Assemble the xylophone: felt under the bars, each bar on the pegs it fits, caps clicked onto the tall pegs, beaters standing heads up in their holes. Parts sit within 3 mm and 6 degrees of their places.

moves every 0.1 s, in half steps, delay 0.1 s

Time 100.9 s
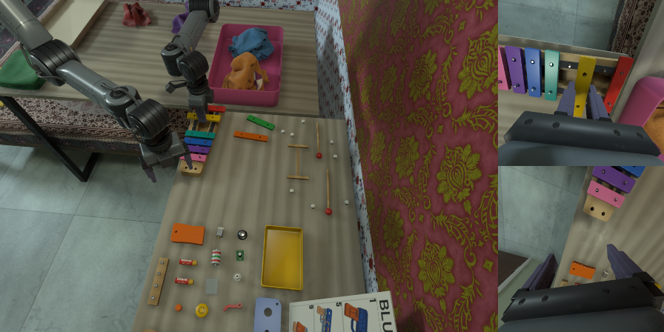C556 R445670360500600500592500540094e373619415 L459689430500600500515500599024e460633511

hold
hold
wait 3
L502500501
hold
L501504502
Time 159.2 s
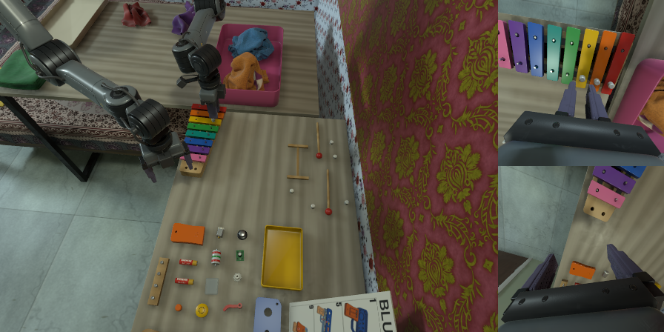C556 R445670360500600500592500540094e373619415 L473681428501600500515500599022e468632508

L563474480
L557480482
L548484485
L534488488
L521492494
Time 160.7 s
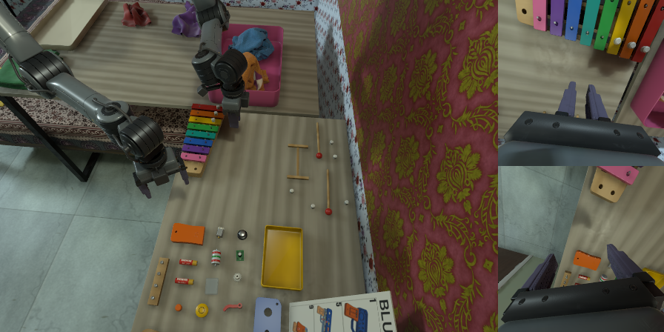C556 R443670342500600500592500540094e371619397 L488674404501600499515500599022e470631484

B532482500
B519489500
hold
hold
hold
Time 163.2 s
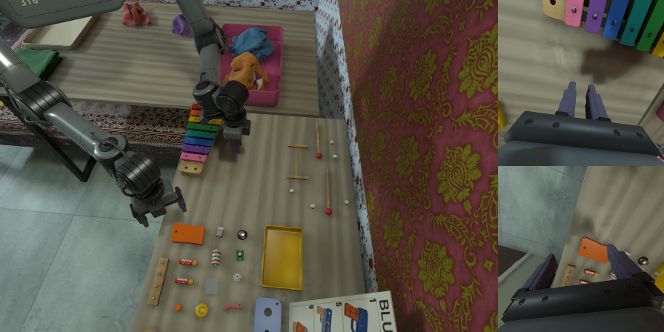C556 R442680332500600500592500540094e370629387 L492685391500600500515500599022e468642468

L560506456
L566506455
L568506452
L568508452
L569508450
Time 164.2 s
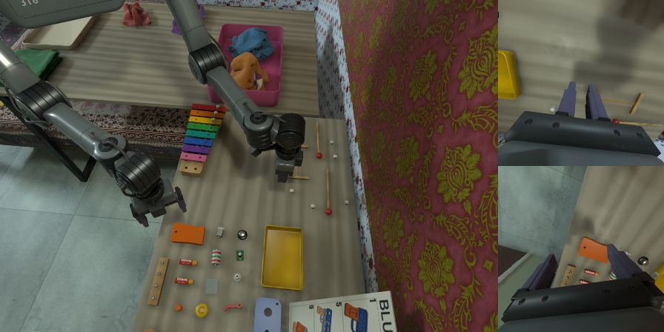C556 R442680332500600500592500540094e370629387 L529690365500600500516500599022e471631427

L533550478
L520552488
L509542495
L504528499
L502514501
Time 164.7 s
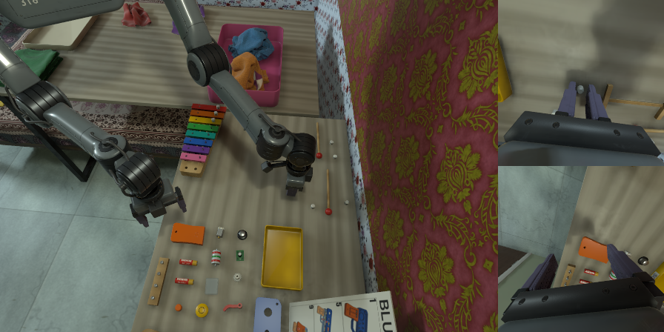C556 R442680332500600500592500540094e370629387 L534702362500600500516500599022e472624419

L501504502500500500500
hold
hold
L500500500500500500478
hold
hold
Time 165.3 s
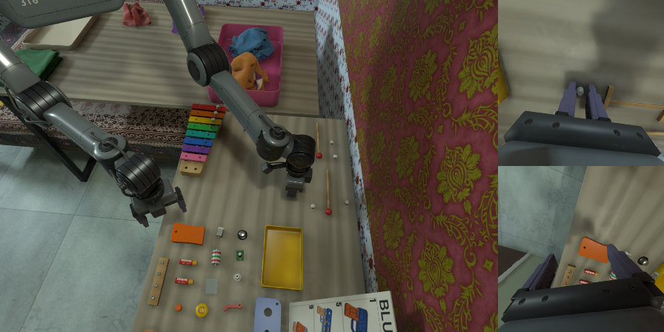C556 R442680332500600500592500540094e370629387 L534703362500600500517500599020e472625419

hold
hold
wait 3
L500486500
L501472502
L497460505
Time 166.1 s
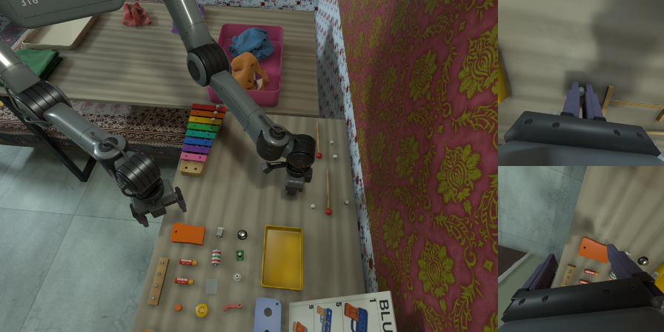C556 R442680332500600500592500540094e370629387 L534701362500600500517500599012e472625420

L489456513
L469468529
L448484545
L438492553
L436492555
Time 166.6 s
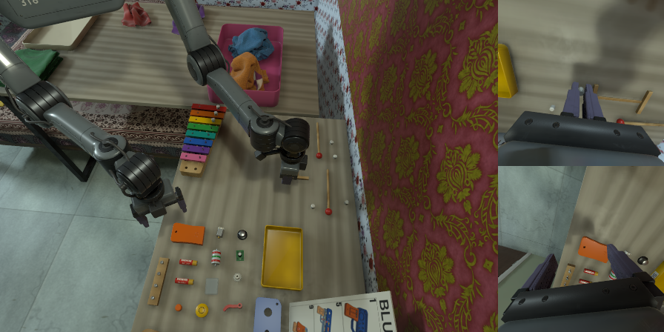C556 R442680332500600500592500540094e370629387 L526692370501600500516500599012e468635434

L438490554
L438492554
L438492554
L438492554e505512579
L438492554e507508579
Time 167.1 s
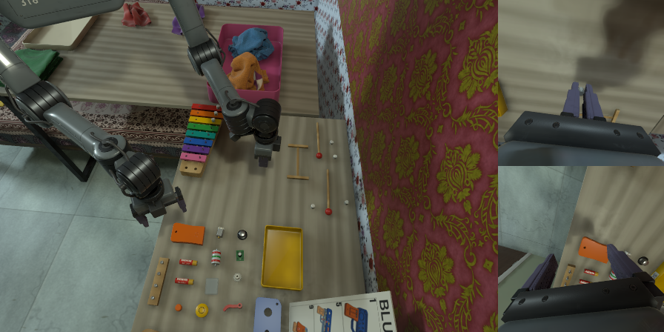C556 R442680332500600500592500540094e370629387 L508689384501600500517500599012e466642457

L439492556e505504578
L439492556
L441492556
L440492554
L440492554
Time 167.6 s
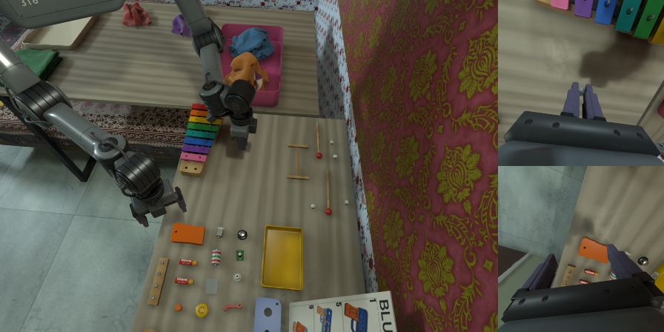C556 R442680332500600500592500540094e370629387 L491687399500600500517500599012e467641478

L440492554
L438494554e507482564
L438498554e504480561
L440502552e499480556
L448508544
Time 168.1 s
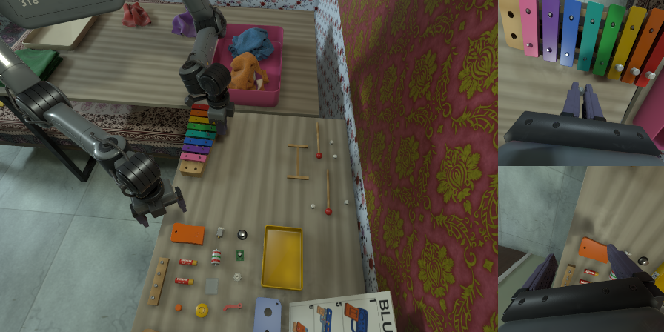C556 R442680332500600500592500540094e370629387 L474685414500600500516500599012e467637496

L460514536
L475518522
L486518510
L495510504
hold
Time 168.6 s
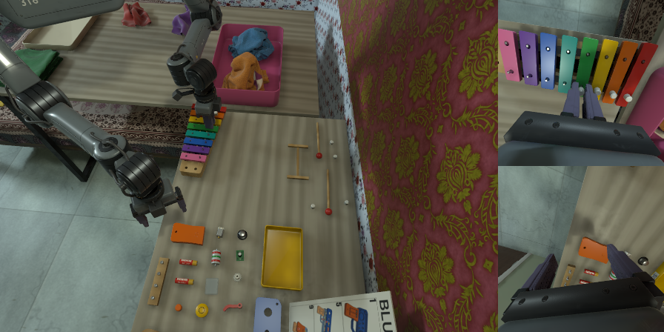C556 R442680332500600500592500540094e370629387 L466689421500600500516500599012e463636501

hold
hold
L502504499
hold
L502502499
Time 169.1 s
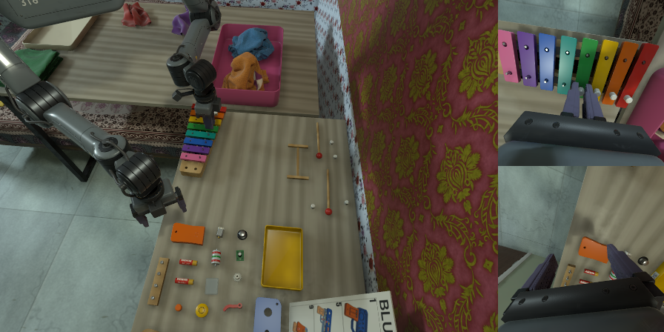C556 R442680332500600500592500540094e370629387 L466690421500600500517500599012e462636501

hold
hold
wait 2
L498502501
hold
L498500499
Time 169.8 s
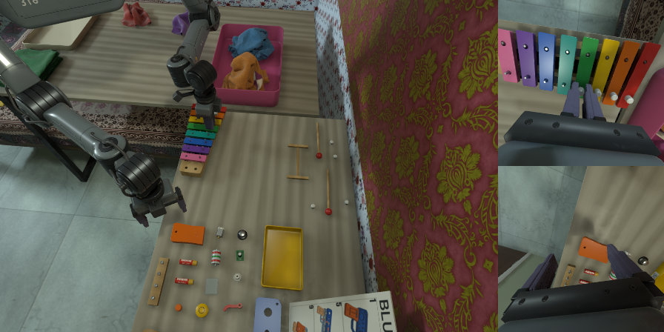C556 R442680332500600500592500540094e370629387 L466690421500600500516500599012e462636501

hold
hold
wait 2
L501500502
L501502502
L500504500
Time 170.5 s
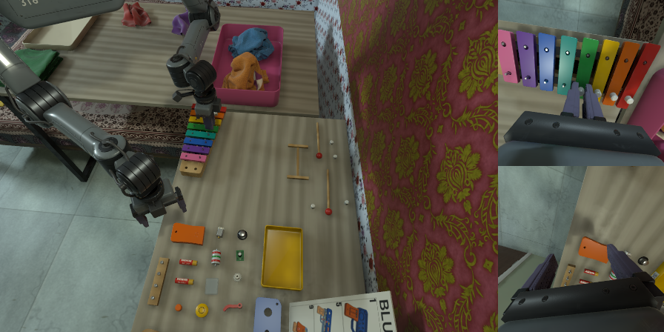C556 R442680332500600500592500540094e370629387 L466690421500600500516500599012e462636501

L500504500
hold
L500504500e485502504
Le476504504
L500504500
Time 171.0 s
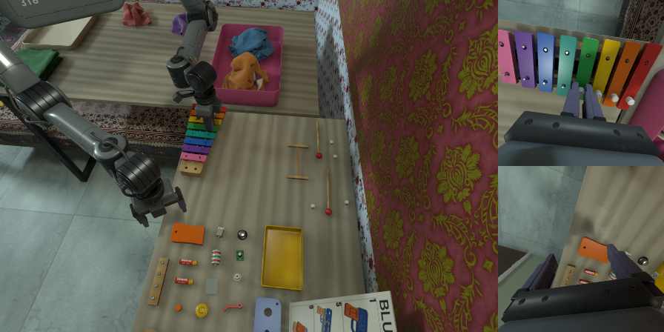C556 R442680332500600500592500540094e370629387 L466691421500600500516500599012e458637502

hold
L500504500
L500506500
hold
L500508500
L500510500
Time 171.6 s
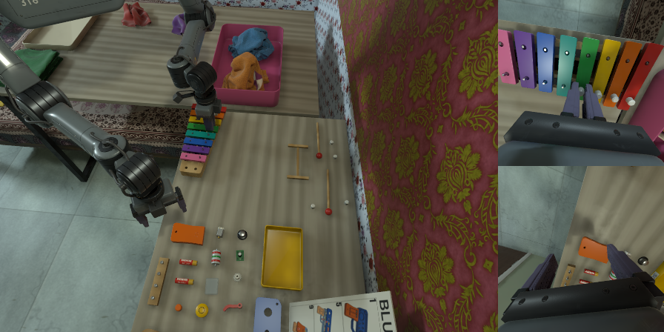C556 R442680332500600500592500540094e370629387 L466691421500600500517500599012e457637502

L500510500
L500500500
hold
hold
hold
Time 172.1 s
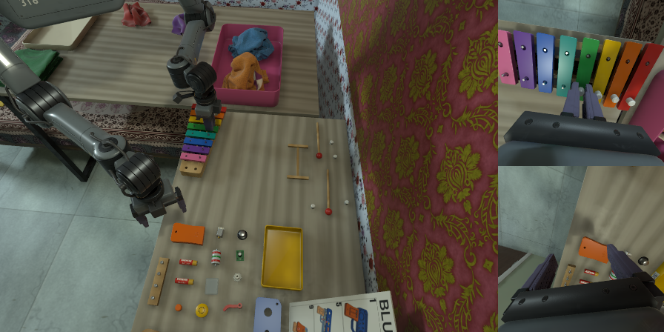C556 R442680332500600500592500540094e370629387 L466691421500600500516500599012e458637502

hold
hold
hold
hold
hold
L501498502
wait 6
L500500500500500500514
L500500500500500500510
hold
hold
hold
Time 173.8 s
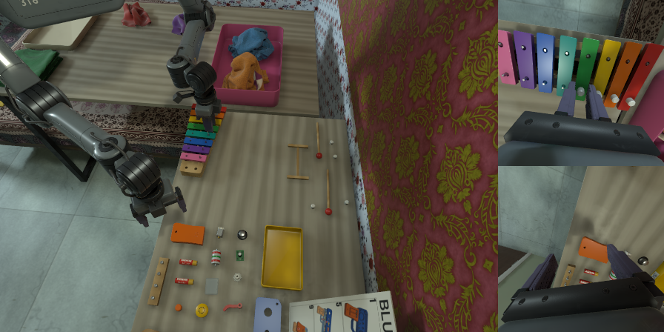C556 R442680332500600500592500540094e370629387 L466691421500600500516500599024e457637502

hold
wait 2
L500486500
L504472501
L524470497
L544476494499500498500
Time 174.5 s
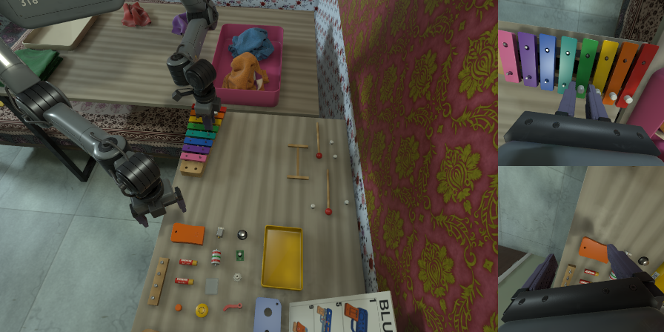C556 R442680332500600500592500540094e370629387 L467687421500600500516500599022e462635502

L566488490
L584498489499500498500
L590504489
L593504491501500496500
L593502491e510512460
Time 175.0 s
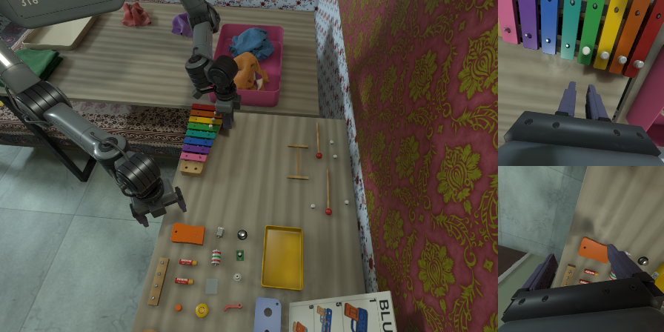C556 R442680332500600500592500540094e370629387 L488686419502600499516500599022e461639495

L593502491499500496500
L593504491e488516449
L592506493499500496500e478518442
L591506491e492514440
L593502491501500496500e512506439
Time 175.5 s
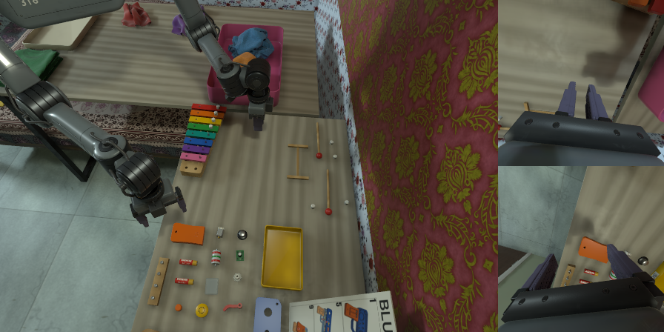C556 R442680332500600500592500540094e370629387 L514687417504600499516500599022e459643479

L593500491501500496500e525500439
L593500491499500496500e528496438
L591502491499500496500
L591502491499500496500
L591502491499500496500
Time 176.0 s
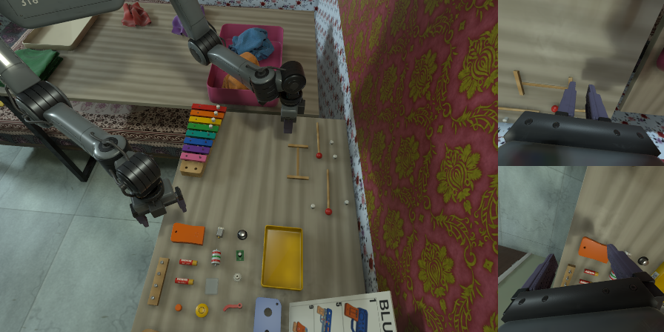C556 R442680332500600500592500540094e370629387 L539687415507600499516500599022e468642462

L592502489498500494500
L594502488
L593504491501498496500
L587516492
L575532494501500496500
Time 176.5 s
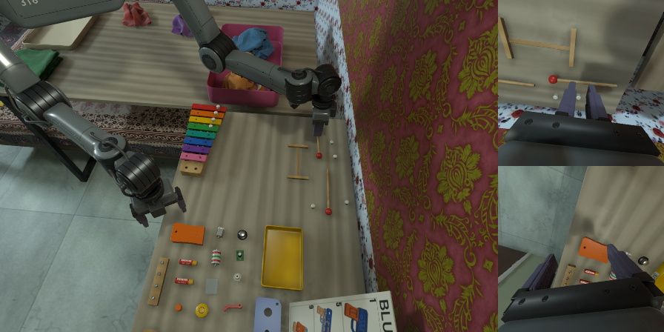C556 R442680332500600500592500540094e370629387 L564689412509600498516500599022e481633445

L553548496
L531554498
L515544500
L506528500
L502514501
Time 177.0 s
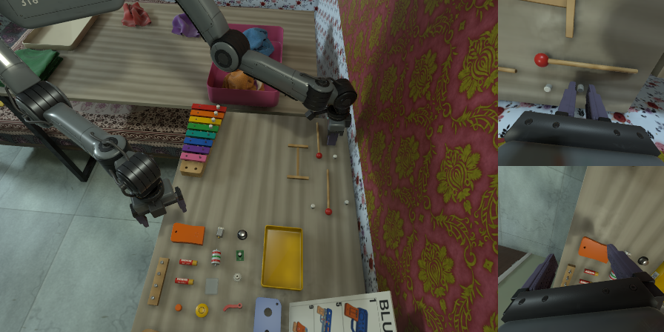C556 R442680332500600500592500540094e370629387 L574701411510600498516500599022e487627438

hold
hold
L502500499
hold
hold
L500500500500500500478
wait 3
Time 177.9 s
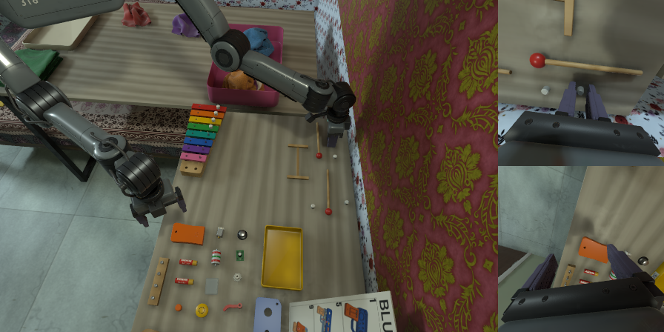C556 R442680332500600500592500540094e370629387 L574702411510599498516500599022e487627438

hold
hold
hold
hold
L500486500
L498472501
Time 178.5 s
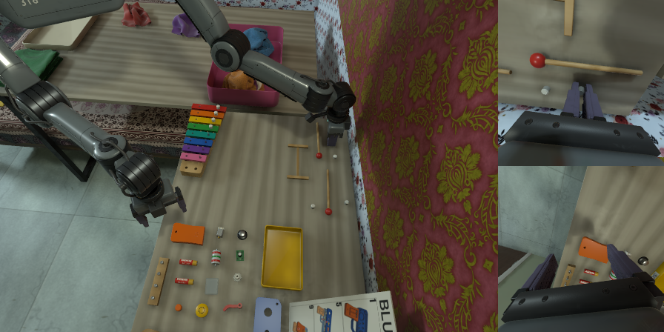C556 R442680332500600500592500540094e370629387 L574702411510599498516500599012e487627438

L492460502
L482456501
L454470500
L430486501
L416494503
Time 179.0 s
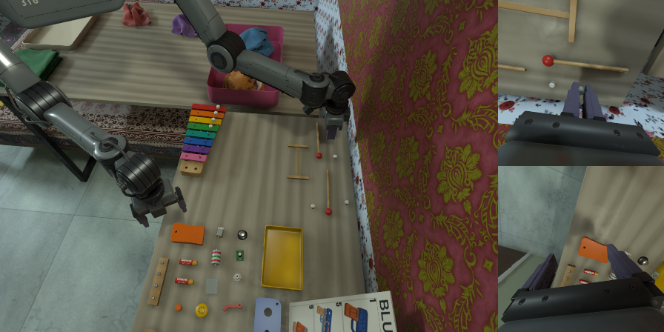C556 R442680332500600500592500540094e370629387 L568692411511599498516500599012e479634445

L416494503
L418492502
L418494502
L416496503
L416496503
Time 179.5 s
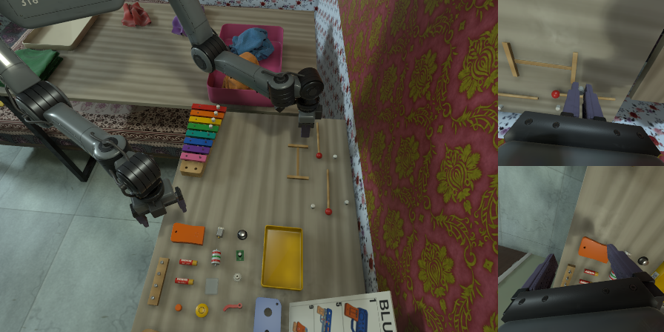C556 R442680332500600500592500540094e370629387 L545690412511599498516500599012e466642459

L416494503
L416494503
L418494502e487502560
L418494502e493498558
L418494502e495494557
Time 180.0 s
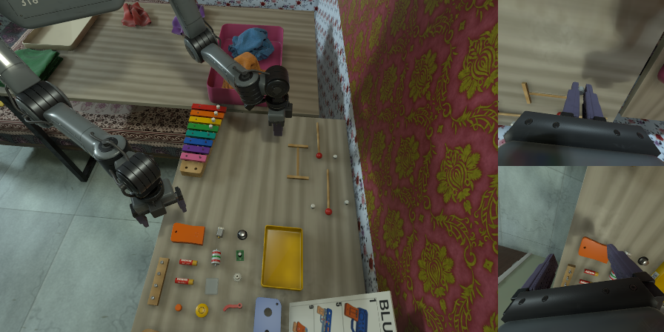C556 R442680332500600500592500540094e370629387 L521688412511599498516500599012e460643476

L416494505e498490554
L418494504e504488551
L419492502e511486547
L417490500e518484543
L417492500e523482537
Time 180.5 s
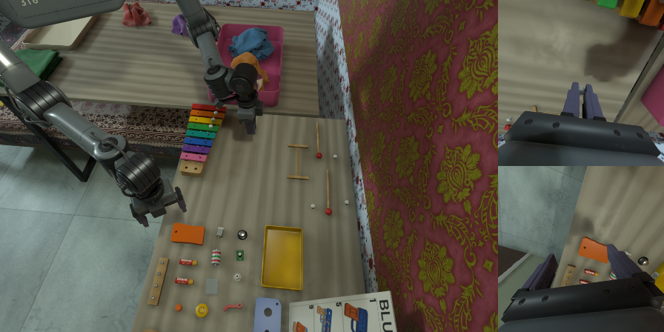C556 R442680332500600500592500540094e370629387 L498686413511599499516500599012e463640491

L418494502e525484530
L419496502e527484524
L419498502e527486515
L421502501e525488508
L432508500e519492501
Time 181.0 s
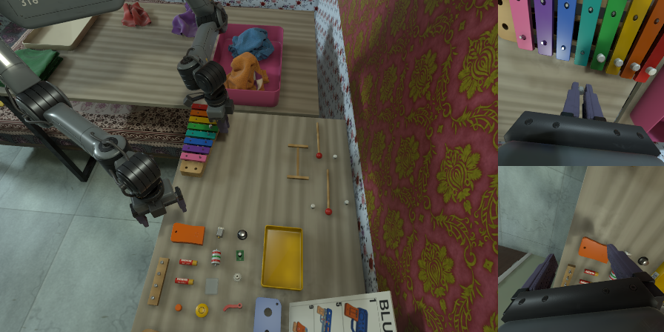C556 R442680332500600500592500540094e370629387 L475685413511599499516500599012e471635496

L446512500
L465516499
L481516499
L494510500
L500504500
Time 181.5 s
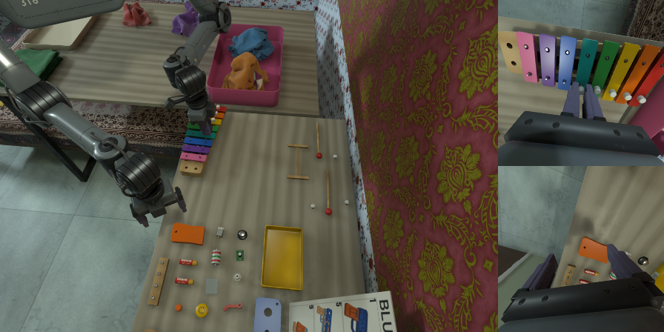C556 R442680332500600500592500540094e370629387 L464689413510599499516500599012e471635496

hold
hold
hold
L502502499
L502504499
hold
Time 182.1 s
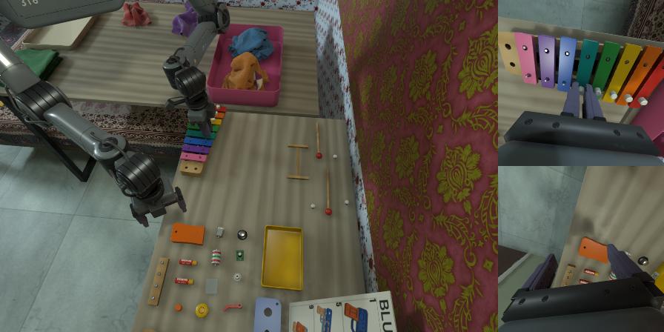C556 R442680332500600500592500540094e370629387 L465689413510599498516500599012e470635496

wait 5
L500502500
L500504500
hold
L500504500
hold
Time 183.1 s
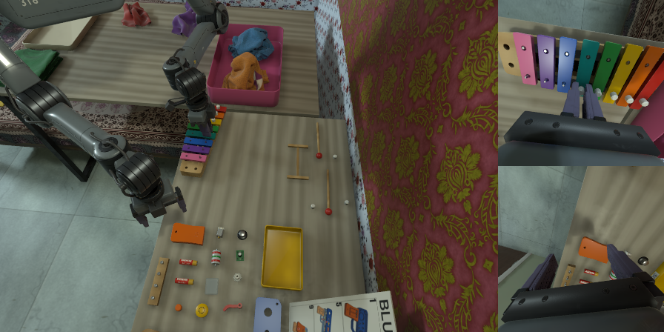C556 R442680332500600500592500540094e370629387 L465690413510599498516500599012e469636496

L500504500
hold
L500504500
L501504502
L501504502
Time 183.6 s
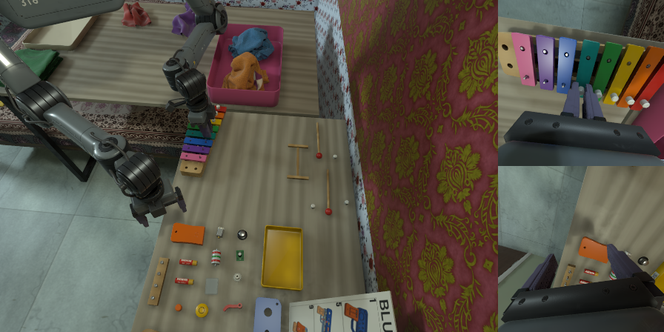C556 R442680332500600500592500540094e370629387 L464691413510599498516500599012e468636497

L501506502
L501508502
L501510502
hold
L500500500
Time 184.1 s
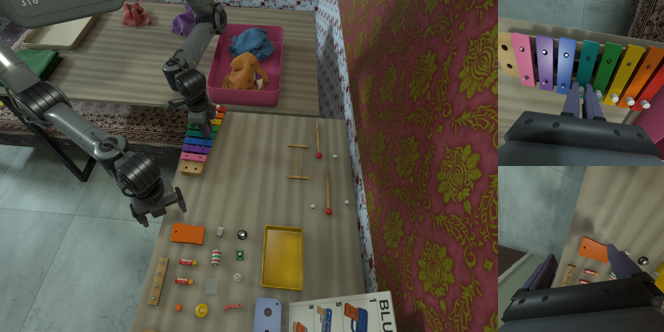C556 R442680332500600500592500540094e370629387 L464691413510599498516500599012e468636497

hold
hold
hold
hold
hold
hold
hold
L500498500
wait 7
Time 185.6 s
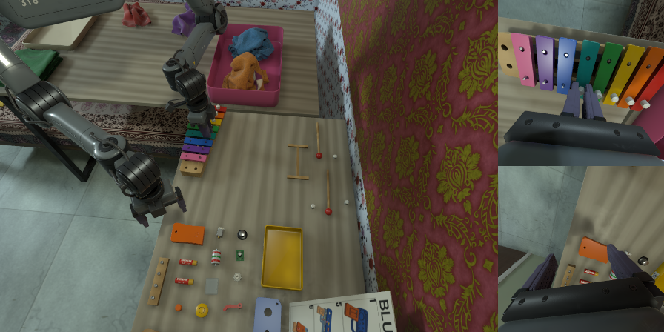C556 R442680332500600500592500540094e370629387 L464691413510599498516500599012e468636496

L501498502500500500514
L501500502500500500510
hold
hold
hold
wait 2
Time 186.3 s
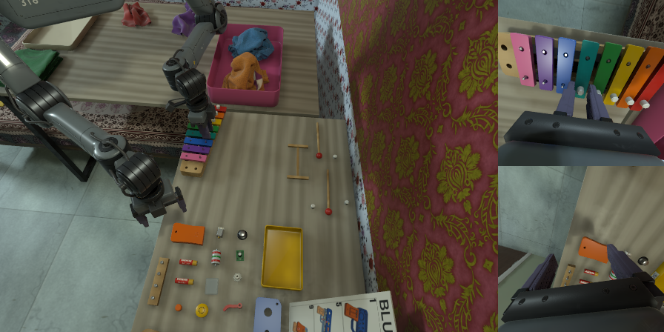C556 R442680332500600500592500540094e370629387 L464691413510599498516500599022e468636497

hold
hold
L500486500
L504472499
L522470496
L540476493
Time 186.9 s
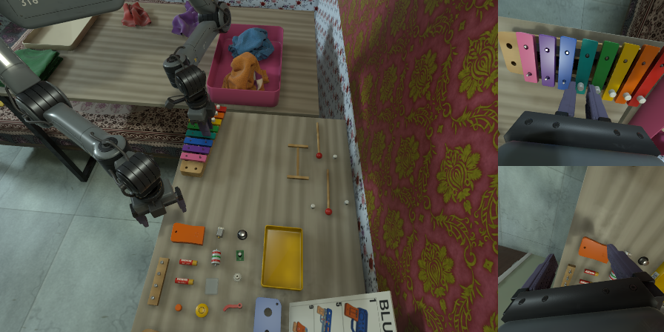C556 R442680332500600500592500540094e370629387 L467686413511599498516500599022e472635496

L559488490
L579500486
L587504486
L587502484499500498500
L587504484
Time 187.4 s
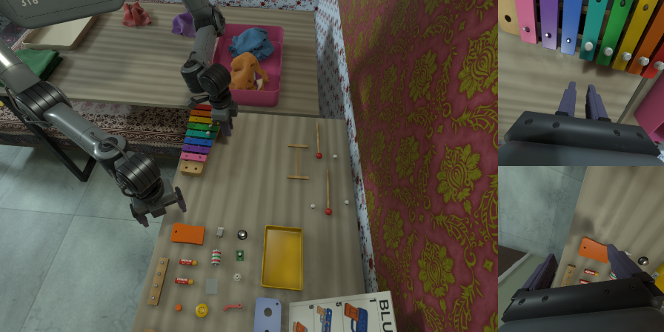C556 R442680332500600500592500540094e370629387 L487685410510599498516500599022e465639491

L587506484
L587504484
L587502484499500498500
L587502484
L585502485
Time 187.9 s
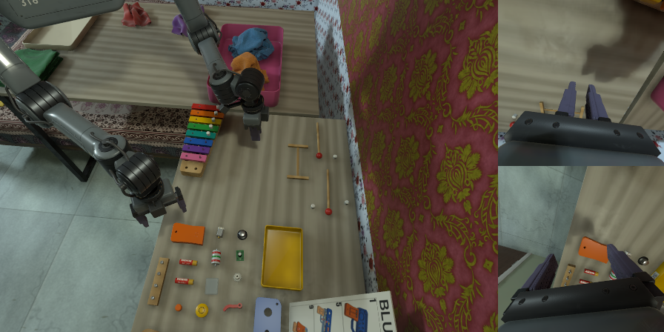C556 R442680332500600500592500540094e370629387 L511686406510599498516500599022e462643477

L587502484
L587502484499500498500
L585502485
L586502487
L587502486
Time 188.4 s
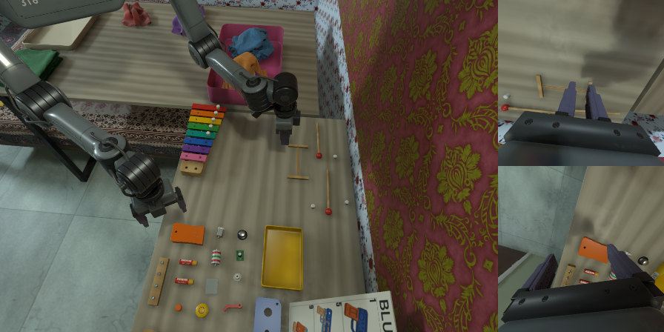C556 R442680332500600500592500540094e370629387 L535687402511599498516501599022e467642459

L587502484
L587502484
L585502485499500496500
L586502487
L586504487
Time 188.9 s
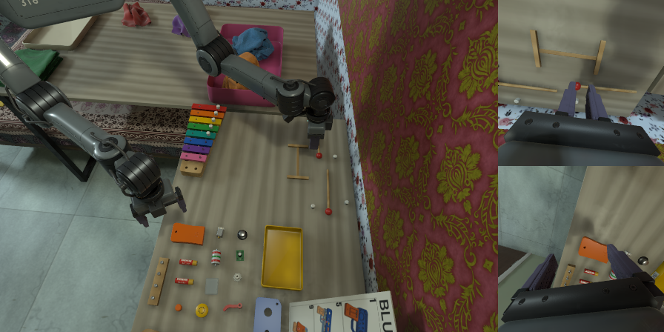C556 R442680332500600500592500540094e370629387 L559689398511599497516501599022e477634442

L582516488501500498500
L572534490
L548548493
L526552497
L513542501
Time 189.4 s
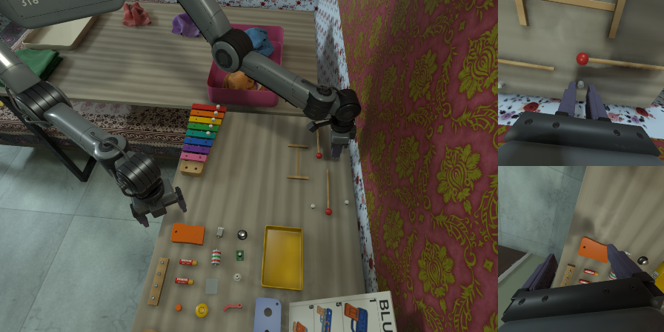C556 R442680332500600500592500540094e370629387 L575699395511599498517500599022e490621431

L504528501
hold
L500504500
hold
hold
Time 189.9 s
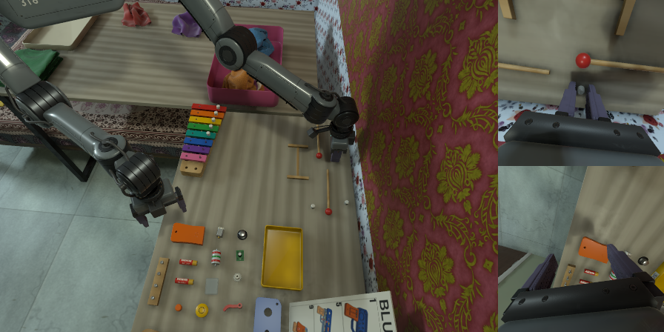C556 R442680332500600500592500540094e370629387 L575702395512599498516500599022e492620431

L502500501500500500478
hold
hold
L500498500
hold
hold
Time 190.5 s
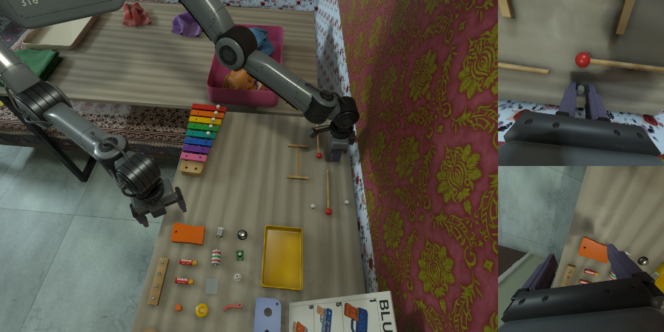C556 R442680332500600500592500540094e370629387 L575702395512599498516500599013e492620431

hold
hold
L500488500
L498472501
L490462501
L478458502
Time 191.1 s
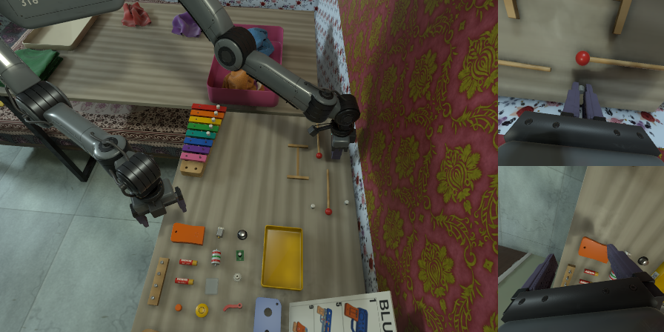C556 R442680332500600500592500540094e370629387 L575698395512599498516500599012e489623432

L454470505
L429484507
L415492509
L415494509
L415494509
